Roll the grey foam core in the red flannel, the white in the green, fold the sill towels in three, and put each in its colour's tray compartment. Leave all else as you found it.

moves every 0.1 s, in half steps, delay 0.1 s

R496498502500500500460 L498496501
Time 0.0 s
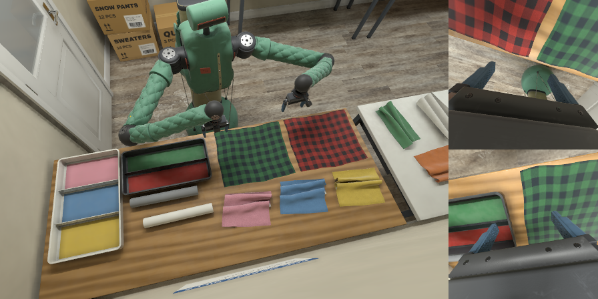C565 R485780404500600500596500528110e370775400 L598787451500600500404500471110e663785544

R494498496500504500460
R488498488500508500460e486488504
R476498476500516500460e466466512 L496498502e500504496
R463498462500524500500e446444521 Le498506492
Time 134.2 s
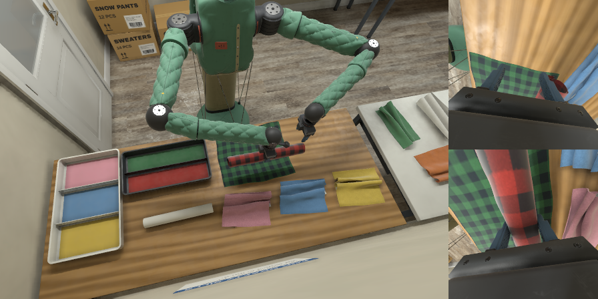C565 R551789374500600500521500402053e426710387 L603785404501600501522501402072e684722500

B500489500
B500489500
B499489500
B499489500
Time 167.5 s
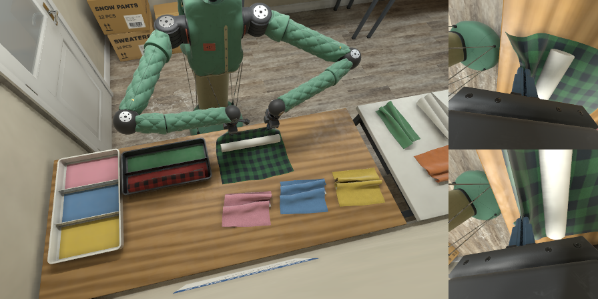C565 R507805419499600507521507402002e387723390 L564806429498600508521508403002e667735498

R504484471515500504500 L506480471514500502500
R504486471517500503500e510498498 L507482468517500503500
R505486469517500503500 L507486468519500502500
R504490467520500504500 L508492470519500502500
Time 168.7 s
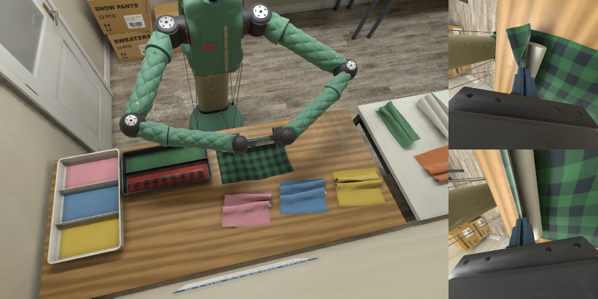C565 R511803400491587548518549415002e393729389 L568804410489587549519550415002e657736478

R499516489520500506500 L500514491521502503500
R497512495515498504500 L502510495516502501500
R499506498512498503500 L500504496512500501500
R498504501
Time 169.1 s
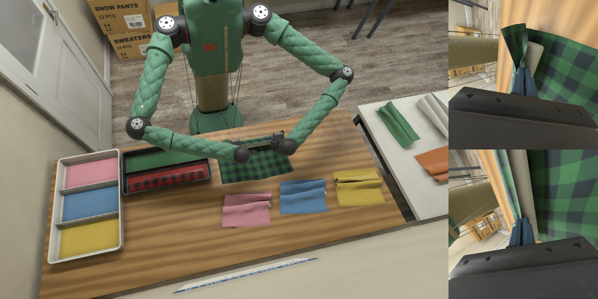C565 R511807398488578561516562423002e397734389 L569807408487578562517563424002e653740472

R496500502
L499498503
hold
hold
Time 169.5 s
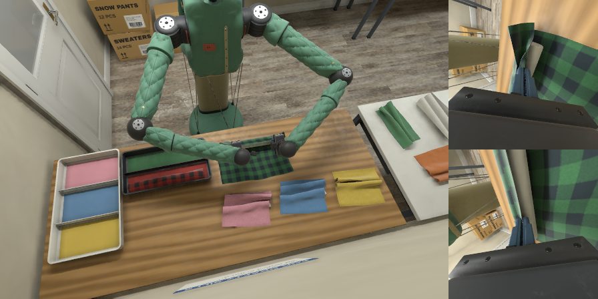C565 R511807397488577563516564425002e398735389 L569807407486576563517565426002e653740472

R498500501500500500540 L500498500502500499540
R496500502500500500540 L500498500502500499540
R496498502500500500540 L499498503500500500540
R496496502500500500540 L497496504500500500540
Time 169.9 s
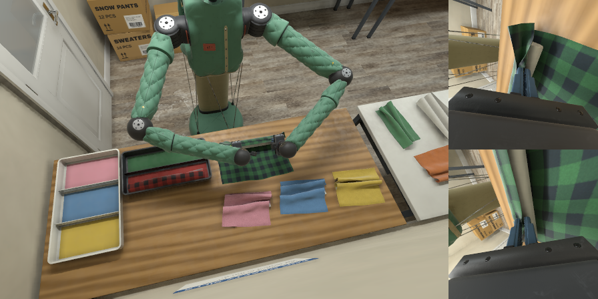C565 R511807397488577563516564425019e398736389 L569808407486576564517565426012e652740471

R499496503500500500530 L497496504500500500536
hold
L498498501
hold
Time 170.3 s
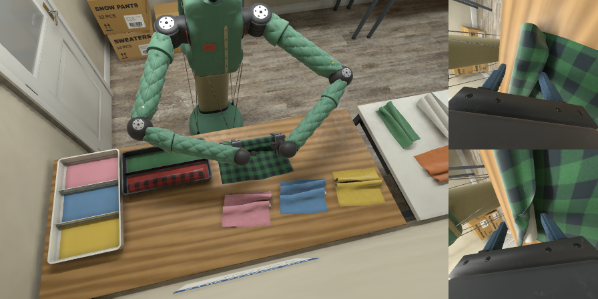C565 R511807398488577563516564425070e398735389 L569807407486576564517565426070e653740472

hold
hold
hold
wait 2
R498498501496500500500 L498496501497500499500
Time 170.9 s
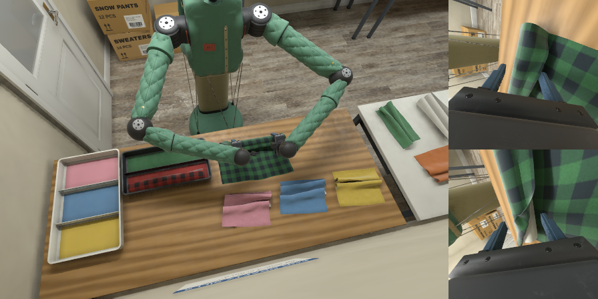C565 R511807397488577563516564425070e398735389 L569808407486576564517565426070e653740472

R498496501493500499500 L500494500493500499500
R498494501488500499500 L500492500488500497500e501490497
R497492499485500496500 L498492501482500495500
R497490499480500496500 L499490498480500494500
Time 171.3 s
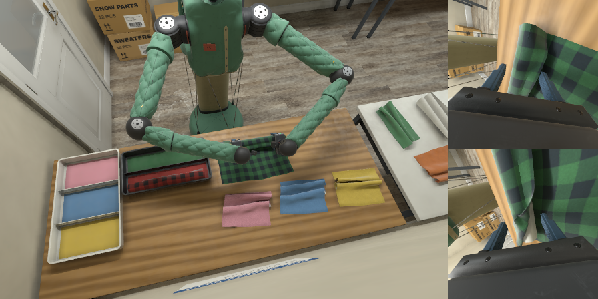C565 R511807397488580559516560421070e397734389 L569807407487580559518561422070e654739473

R497490499480500496500e498480496 L499492498480500496500
R499492498483500497500 L499492498483500497500
R499494498488500497500 L500494500488500497500
R499494498492500497500
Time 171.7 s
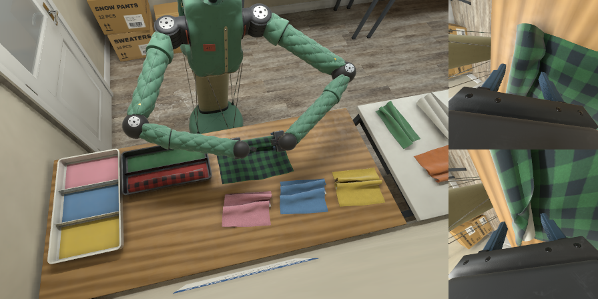C565 R511806397490587548518549415070e395730389 L570806407490587548519549415070e656737476

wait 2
R496498502
hold
R496498502
R496498502
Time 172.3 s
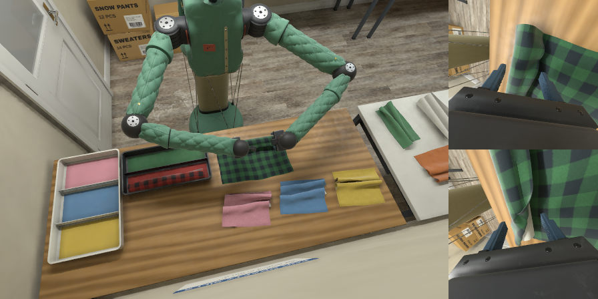C565 R511806396491588546518547414070e394729389 L570806406490588547519548414070e657737476

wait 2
L495498503495500498495
L495498504488500499500
L495496509480500496495
L497496512475500494500
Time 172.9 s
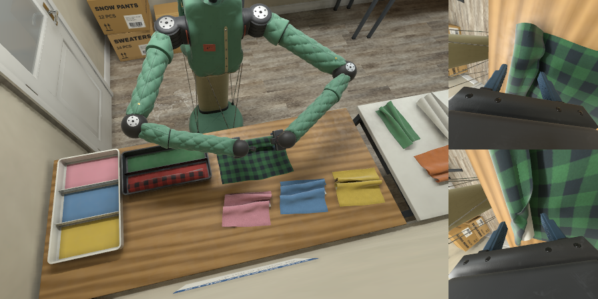C565 R511806396491588546518547414070e394729389 L569806407491590542520543412062e658736479

L495496513470500492500
L495496513466500494500
L495496513465500492500e515490528
L495496513465500492500
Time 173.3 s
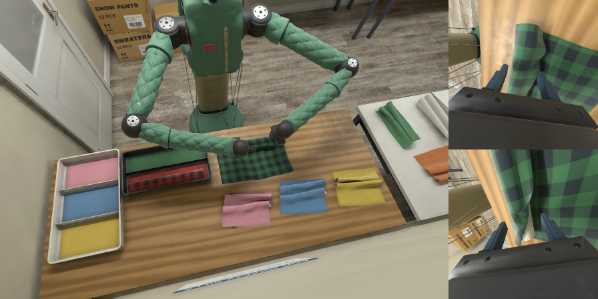C565 R511806396491588546518547414070e394729389 L569806409495598522521522405062e662734486

L493500514465500492500
L493510514468500493500
L496522511476500496500
R498498501 L498532505483500497500
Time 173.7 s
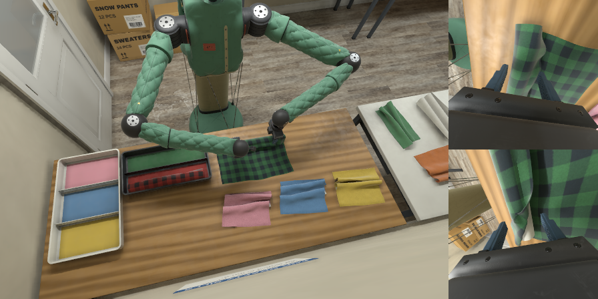C565 R511806396491588546518547414070e394729389 L568806411500600501522501402062e665734491

L499532503490500498500
L499528503
L497520504
L497512504
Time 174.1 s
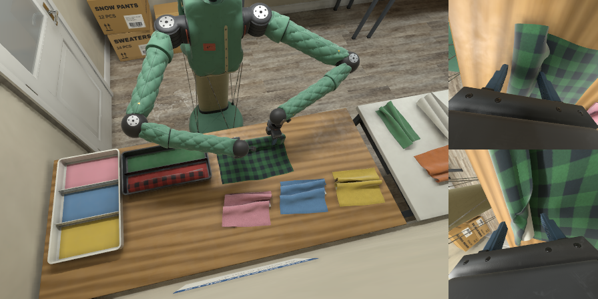C565 R511806396491588546518547414070e394729389 L568813412502600493522492403062e665737493

L497506504
L498500501
hold
L498496501
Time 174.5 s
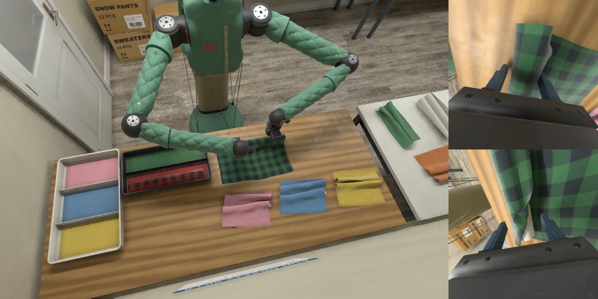C565 R511806396491588546518547414070e394729389 L568816412502600493522492403062e665738493

hold
L499498503500500500495
hold
L498496501500500500495
L496496502
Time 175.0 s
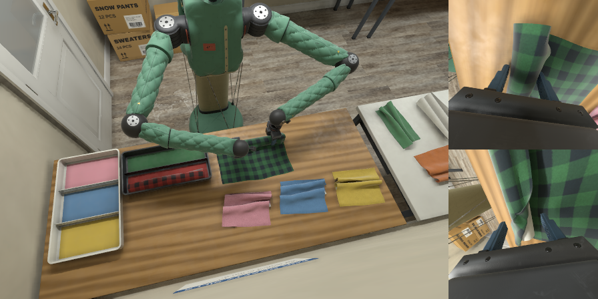C565 R511806396491588546518547414070e394729389 L568816412502600493522492403057e665738494

L496496502500500500495
hold
L498496501500500500495
hold
L498498501499500498504
hold
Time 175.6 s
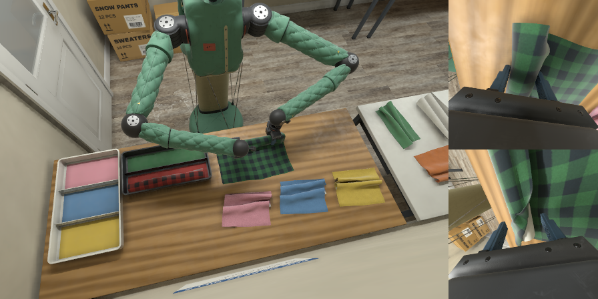C565 R511806396491588546518547414070e394729389 L568815412502600493522493403052e665738493

hold
hold
R498498505496500500500
R499496507493500499500
R502496510488500497500
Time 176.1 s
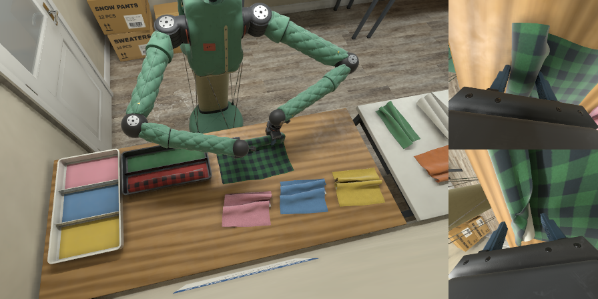C565 R511806397491589545518546413070e394728389 L568816412502600492522492403052e665738493

R503496512485500496500
R503496516480500496500
R502496519476500496500
R502496519475500494500
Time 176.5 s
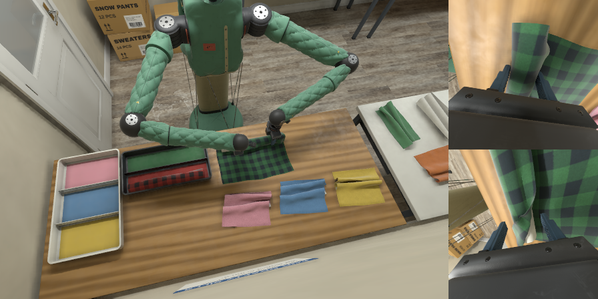C565 R512806399493593536519537409070e393726389 L568816412502600492522492403052e665738493

R503500516478500495500
R502510510480500496500
R503516505483500497500
R498518496488500497500
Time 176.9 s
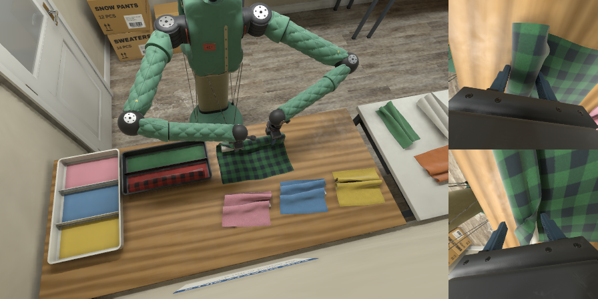C565 R513807402496598520520521404070e392724389 L568815412502600492522492403052e665738493

R495514489492500497500
R492506482
R490496478500500500500
R488492479503500501500
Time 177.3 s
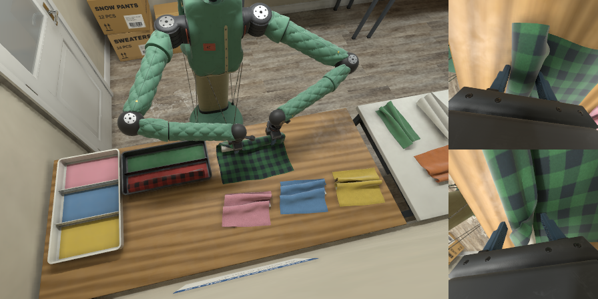C565 R512810399498599514520514403070e391724389 L568816412502600492522492403052e665738493

R488492479507500501500
R485496478510500502500
R485498478510500502500
R484502481510500502500
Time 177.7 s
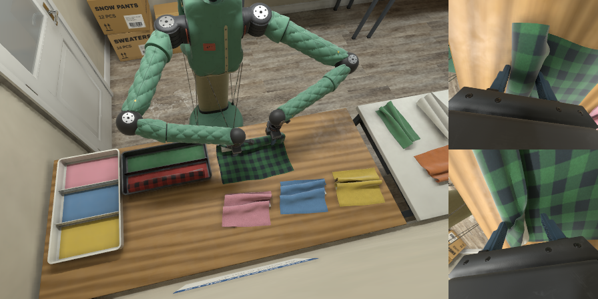C565 R510809394496598519520520404070e389725390 L568816412502600492522492403052e665738493

R487502482512500501500
R487504482512500501500
R486508484512500503500
R484510485511500504500
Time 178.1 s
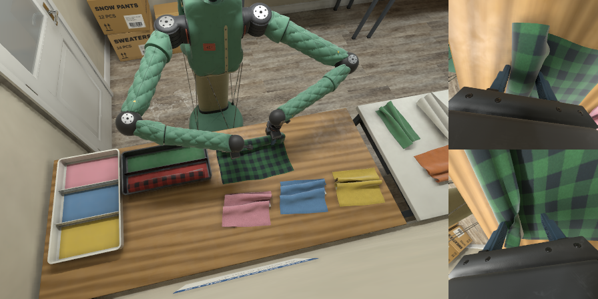C565 R508810390495596526520527406070e389726390 L568816412502600493522492403052e665738493

R486510484508500503500
R485512483
R485516483
R483516483495500498500e500504500
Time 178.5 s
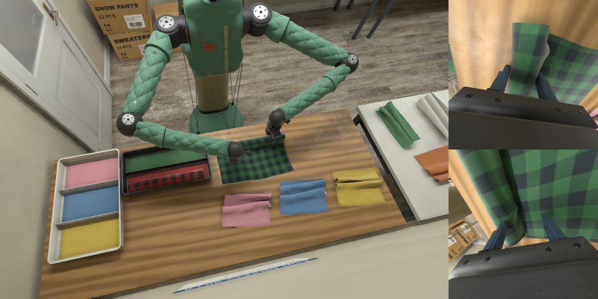C565 R506812387494594533519533408071e388728390 L568816412502600493522492403052e665738493

R483516482490498498500 Le498496492
R483512477483498497500
R489500476483498497500
R492490477483500497500
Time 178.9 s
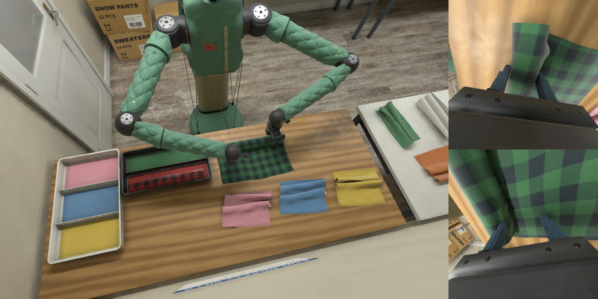C565 R503815383495596528520528406070e386727391 L568815412502600492522492403052e665737493

R496482482486500498500
R499476489488500497500
R502474499490500498500
R502472504490500498500
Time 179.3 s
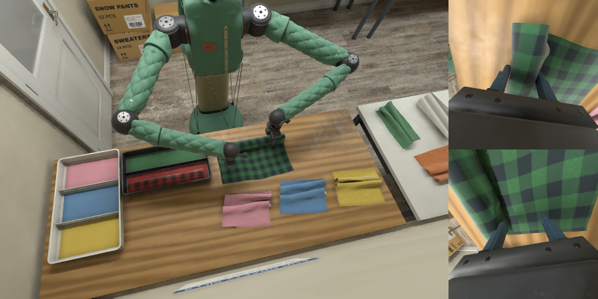C565 R502813379496598518520519404070e384724391 L568816412502600492522492403052e665737493

R504472503490500498500
R504474503490500498500
R504478503492500497500
R502482504495500498500
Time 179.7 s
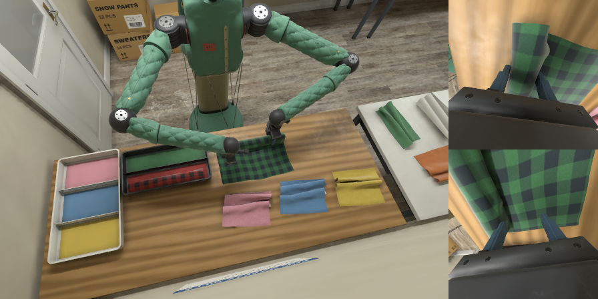C565 R503808379498599511520512403070e383721391 L568816412502600492522492403052e665737493

R499486503497500499500
hold
hold
hold
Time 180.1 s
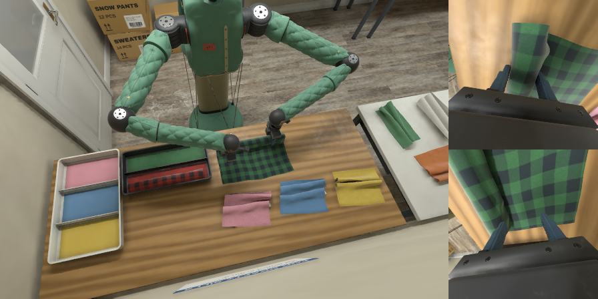C565 R504805379499600509520509403070e383719391 L568816412502600492522492403052e665737493

R502496508498500501495
R505496515497500499500
R507496525497500499500
R508496532497500499495
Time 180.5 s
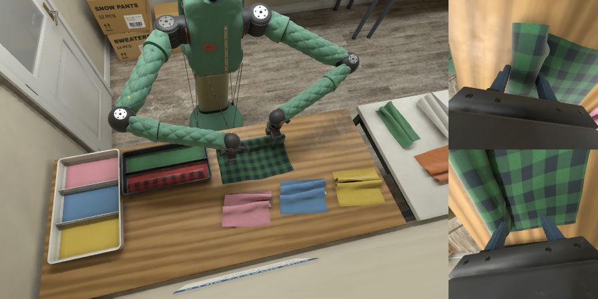C565 R505805381499600508520508402065e383719391 L568816412502600492522492403052e665737493

R510496540496500500496
R509498542495500498500
R512498545495500498500
R513498547495500498500
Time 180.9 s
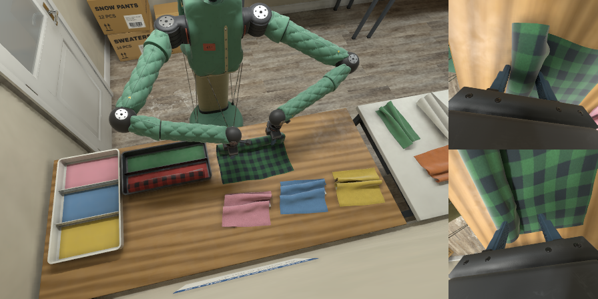C565 R507805388499600505521505402061e384719391 L568816412502600492522492403052e665737493

R514498544496500500500e523500493
R511498543496500500500
R511502541493500499500
R510510540490500498500
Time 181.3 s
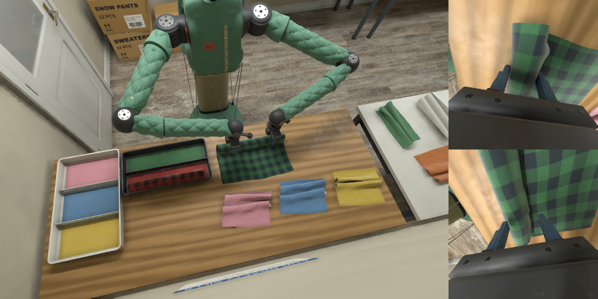C565 R510805397500600501520501402061e387719390 L568816412502600493522492403052e665737493

R506522528488500497500
R500534515487500495500
R495538504490500498500
R496536502495500498500
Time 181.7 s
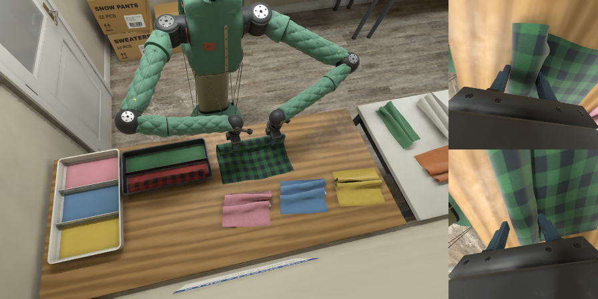C565 R511812402502600492520492402061e390723390 L568816412502600492522492403052e665737493

R498526501
R498518501
R498506501
hold
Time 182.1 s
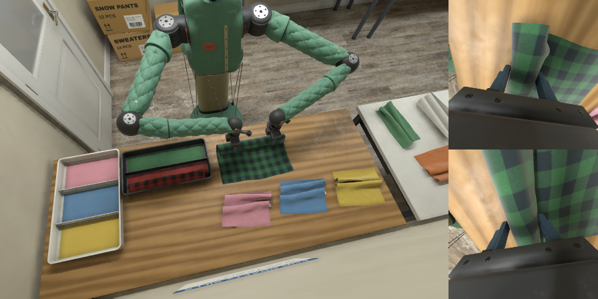C565 R511816402502600491520491403061e390725390 L568816412502600493522492403052e665737493

hold
R496498502
hold
R499498503500500500496
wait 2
R496498502500500500496
